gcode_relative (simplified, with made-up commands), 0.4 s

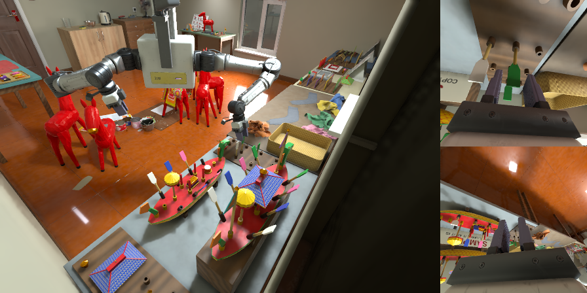R 473 -158 1080, -13 24 -96, -99 -14 10, 20. L 378 427 870, 22 26 -94, -77 64 0, 41. Base. Camera 1337 209 1552, -78 8 -62, 6 100 4

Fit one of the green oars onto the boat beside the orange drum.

T1 G91 G1 X0.0 Y0.0 Z0.0 A0.0 B0.0 C0.0 S20.2
T2 G91 G1 X3.6 Y4.7 Z-16.9
